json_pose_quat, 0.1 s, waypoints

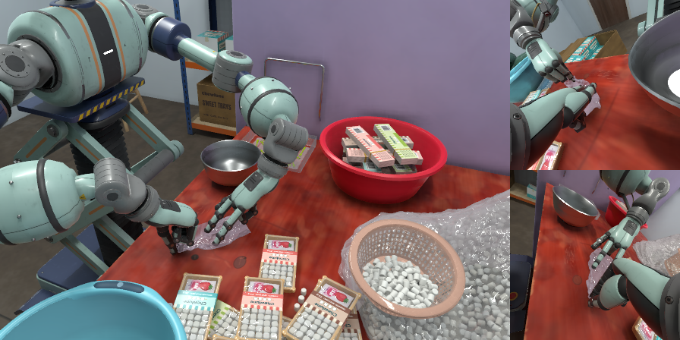R 452 -276 15, -4 -5 -100, 63 78 -7, 0, tips 15 40 125, 16 52 126, 6 45 63, -10 44 55. L 551 -129 -5, 9 8 -99, 61 78 12, 0, tips 56 -103 75, 27 -145 95, 6 -40 64, -17 -146 96. Camera 816 -736 575, -32 77 -55, 92 39 0
{"right": {"position": [0.452, -0.276, 0.015], "rotation": [0.010, -0.332, -0.943, 0.031], "gripper": 0.000, "thumb": [0.015, 0.040, 0.125], "index": [0.016, 0.052, 0.126], "middle": [0.006, 0.045, 0.063], "ring": [-0.010, 0.044, 0.055]}, "left": {"position": [0.551, -0.129, -0.005], "rotation": [0.030, 0.327, 0.943, 0.053], "gripper": 0.000, "thumb": [0.056, -0.103, 0.075], "index": [0.027, -0.145, 0.095], "middle": [0.006, -0.040, 0.064], "ring": [-0.017, -0.146, 0.096]}}

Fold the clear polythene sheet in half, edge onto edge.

{"right": {"position": [0.453, -0.277, 0.014], "rotation": [0.010, -0.333, -0.942, 0.030], "thumb": [0.016, 0.055, 0.120], "index": [0.019, 0.038, 0.120], "middle": [0.006, 0.044, 0.063], "ring": [-0.010, 0.043, 0.056]}, "left": {"position": [0.552, -0.129, -0.006], "rotation": [0.031, 0.327, 0.943, 0.060], "gripper": 0.001, "index": [0.027, -0.143, 0.097], "ring": [-0.017, -0.144, 0.099]}}
